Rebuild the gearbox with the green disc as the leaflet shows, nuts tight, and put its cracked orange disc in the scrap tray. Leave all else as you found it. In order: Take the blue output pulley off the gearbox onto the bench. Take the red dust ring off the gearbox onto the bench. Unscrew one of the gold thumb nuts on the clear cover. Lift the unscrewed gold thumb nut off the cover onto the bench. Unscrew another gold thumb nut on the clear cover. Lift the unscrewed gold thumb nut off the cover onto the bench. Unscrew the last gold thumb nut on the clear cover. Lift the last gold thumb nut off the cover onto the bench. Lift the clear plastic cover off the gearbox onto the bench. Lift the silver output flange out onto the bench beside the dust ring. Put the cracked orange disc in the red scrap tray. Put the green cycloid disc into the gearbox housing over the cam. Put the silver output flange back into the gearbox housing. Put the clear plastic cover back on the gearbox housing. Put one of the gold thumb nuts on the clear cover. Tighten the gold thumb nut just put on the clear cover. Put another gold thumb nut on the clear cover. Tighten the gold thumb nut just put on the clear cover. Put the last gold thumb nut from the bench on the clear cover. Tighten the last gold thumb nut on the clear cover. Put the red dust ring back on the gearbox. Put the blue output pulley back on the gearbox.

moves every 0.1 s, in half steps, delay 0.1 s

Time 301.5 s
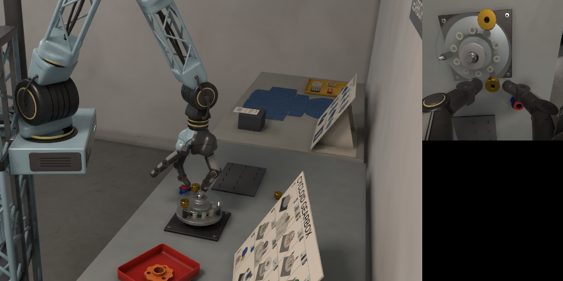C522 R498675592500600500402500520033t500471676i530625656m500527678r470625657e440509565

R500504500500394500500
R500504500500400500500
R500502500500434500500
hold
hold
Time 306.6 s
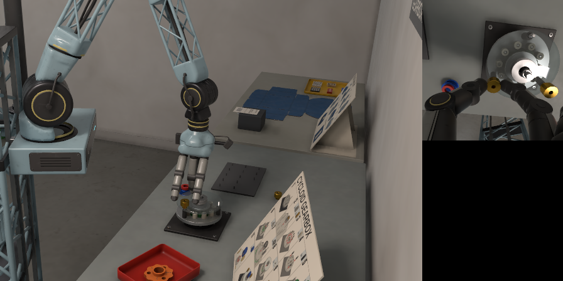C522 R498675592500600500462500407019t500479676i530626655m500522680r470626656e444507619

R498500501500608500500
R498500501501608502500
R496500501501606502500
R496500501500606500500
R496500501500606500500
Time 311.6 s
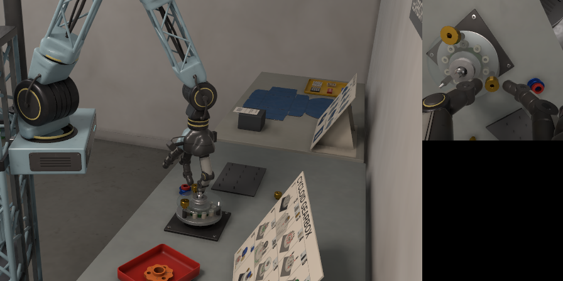C522 R498675592500600500428500569033t500471676i530625656m500527678r470625657e441506574

R500500500500394500500
R500500500500394500500
R502502499500394500500
R500504500500400500500
R500504500500410500500
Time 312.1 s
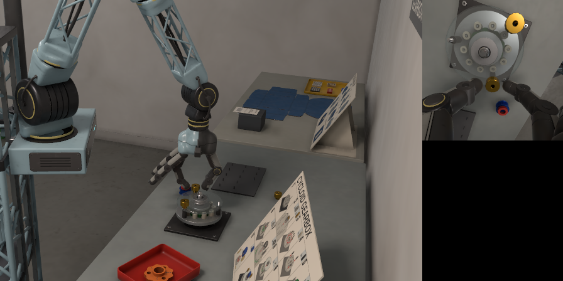C522 R498675592500600500401500483033t500471676i530625656m500527678r470625657e441510562

R500502500500420500500
R500500500500446500500e500514463
hold
hold
hold
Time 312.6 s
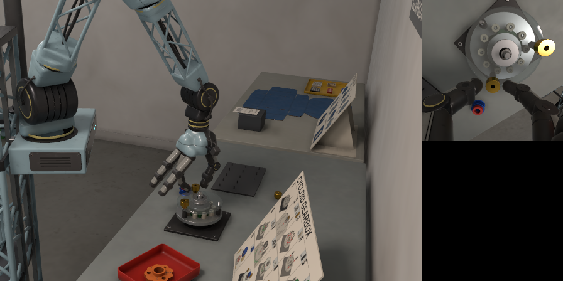C522 R498675592500600499415500447033t500471676i530625656m500527678r470625657e441513555

Rt500506500i500501499m500493500r500501499
R500500500500500500500t500508500m500494501
Rt500508500m500494501
R500500500m500493500
Rt500503500m500492499
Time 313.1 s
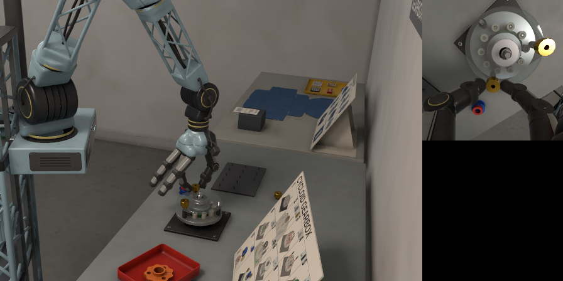C522 R498675592500600499415500447020t500477677i530626656m500521680r470626656e441513555

Rt500504499m500491498
Rt500506499
Rt500508498
Rt500509497
Rt500510496
Rt500511496
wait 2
R498500499502542499500
R498500499502584499500
R498500501500608500500
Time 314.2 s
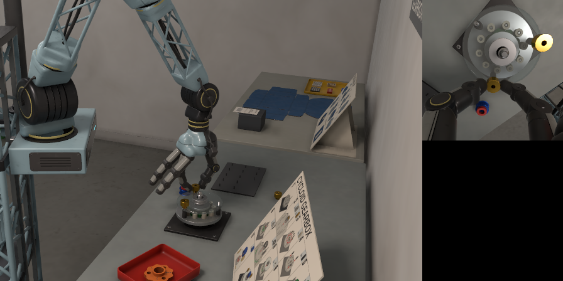C522 R498675592500600500402500480019t500479676i530626655m500521680r470626656e441511559

R498500501500608500500t500500499
R498500501500608500500
R498500501500608500500t500501499
R500500500500608500500t500504499
R500500500500608500500t500507498
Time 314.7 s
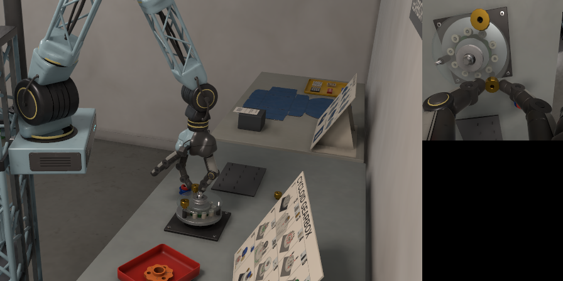C522 R498675592500600500421500561020t500476676i530626655m500520680r470626656e441507572

R500500500500608500500t500510498
R500500500500606500500
R500500500500606500500t500503500
R498500501500606500500t500504499
R498500501498606501500t500505498
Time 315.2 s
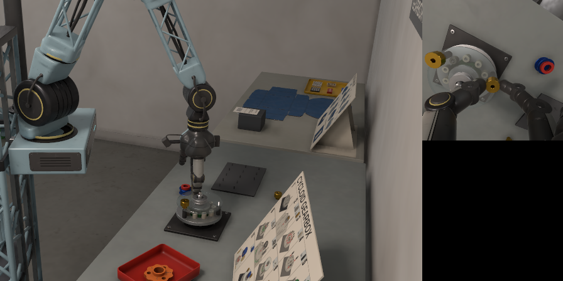C522 R498675592501600500513500599020t500477677i530626655m500520680r470626656e441505582

R498500501501606502500t500507497
R500500500501608502500t500509496
R498500501500608500500t500510496
R499500502498606501500
R499500502500606500500t500501500
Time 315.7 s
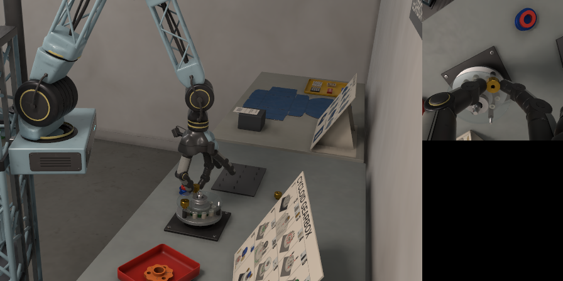C522 R498675592500600500588500548019t500478676i530626655m500521680r470626656e442504592

R501500502500606500500t500502500
R499500502500606500500t500503500
R499500502498606501500t500505499
R500502500500608500500t500507498
R499500498500608500500t500508497
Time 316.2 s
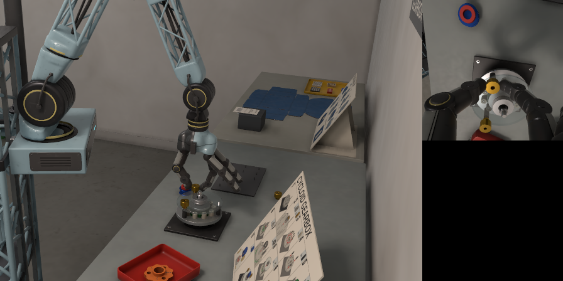C522 R498675592500600500594500466020t500478677i530626655m500521680r470626656e443505601

R498500499500608500500
R500500500501606502500
R500500500501606502500t500501499
R500500500500606500500t500502499
R500500500498606501500
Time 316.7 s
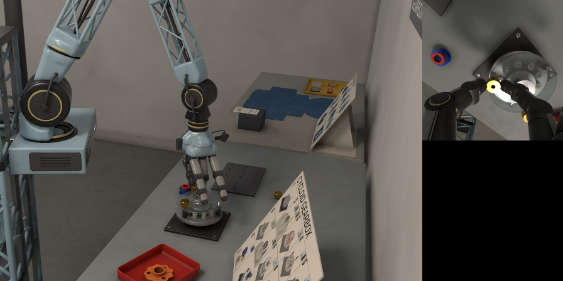C522 R498675592500600500527500404020t500478676i530626655m500521680r470626656e444505610

R499500502498608501500t500504499
R501500502500608500500t500506498
R501500502500606500500t500508498
R500500500500606500500
R500500500498606501500t500501500
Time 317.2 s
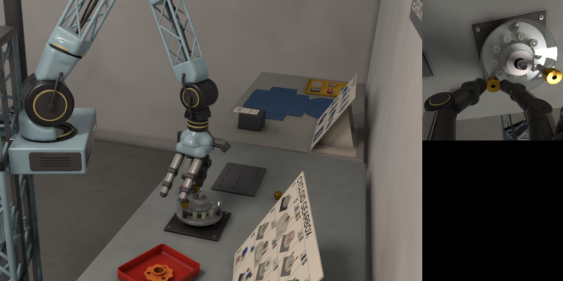C522 R498675592500600500438500421020t500478676i530626655m500521680r470626656e444507622

R501502498498608501500t500502499
R501502498500608500500t500503499
R500502500500608500500t500505498
R500500500500606500500t500507497
R499500498500606500500t500510497
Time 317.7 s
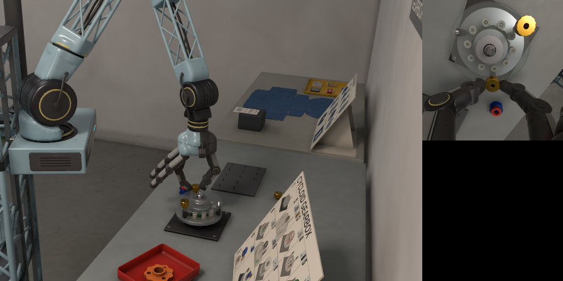C522 R498675592500600500400500505019t500477676i530626655m500520680r470626656e446512635

R499500498500606500500
R499500498500600500500
R497500497501566502500t500503500
Rt500504499
hold
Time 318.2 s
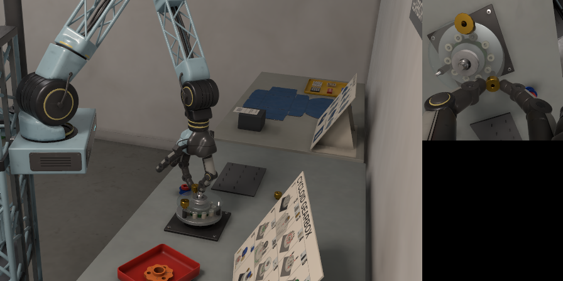C522 R498675592500600500425500566020t500477677i530626655m500520680r470626656e448517646

Rt500507497
Rt500509497
Rt500504498m500496499
Rt500499500m500499500
Rm500501500
Rt500499501
Rt500499500m500501500
Rt500499500m500502500
Rt500495499m500505499
Rt500492499i500499501m500507499r500499501
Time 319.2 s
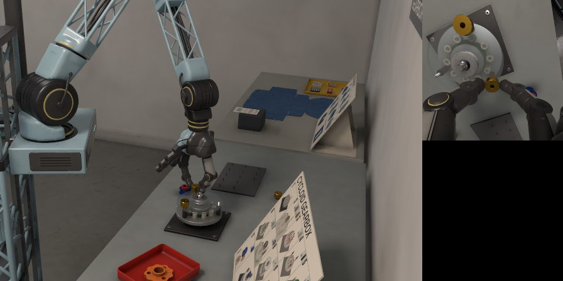C522 R498675592500600500424500565024t500475677i530626655m500522680r470626656e448517646

R500490500t500494499m500505498e492504517
R500472500t500498500e478504533
R505458503500496500500t500501500m500500499e470502543
R514454505498486501500e473504538
R536468509500464500500e490506524
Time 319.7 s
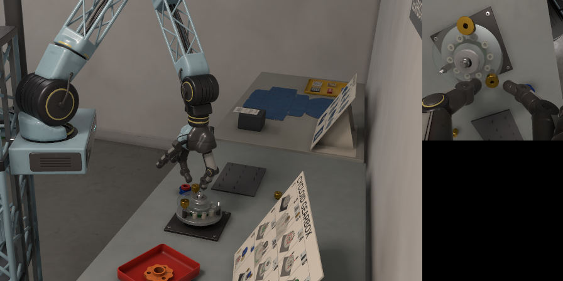C522 R498669592500600500423500564034t500470676i530625656m500528678r470625656e443518652

R558488515500438500500e514506498
R578504520500416500500e533508478
R591514521500404500500
R594518524500400500500
R592520524501400498500
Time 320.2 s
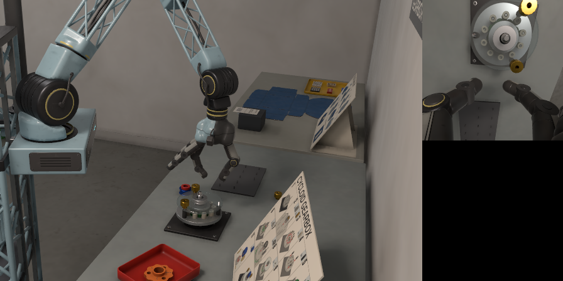C522 R515668597499600500400499505034t500470676i530625656m500528678r470625656e451521649

R588518526501402498500
R582518527501402498500
R579518530501400498500
R573520530501400498500
R568518529501400498500
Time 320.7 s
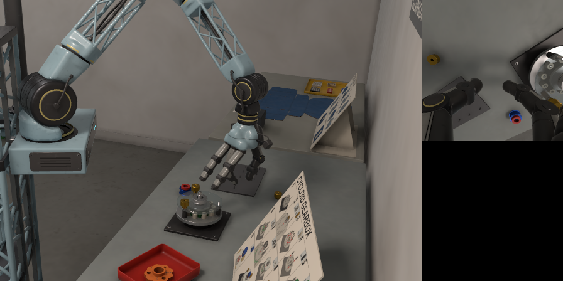C522 R537673604499600499433499426034t500470676i530625656m500527678r470625656e463525641

R565520532501402498500
R561518535501402498500
R555518535502400499500
R551518536502400499500
R549520536502400499500
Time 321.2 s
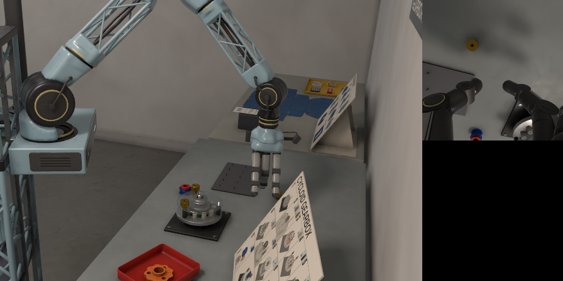C522 R552678612499600499514500401034t500470676i530625656m500527678r470625656e472530633

R547518535501404498500
R544518533501408498500e529520477
R537516529501422498500
R529512521502442499500
R516506512500466500500
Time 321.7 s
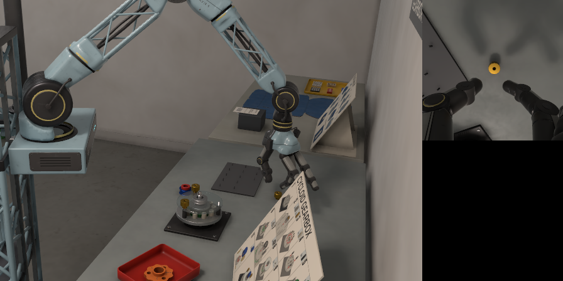C522 R563683620500600500580500440034t500470676i530625656m500527678r470625656e479535627

R505502505500486500500
hold
R500498500501500498500
hold
hold
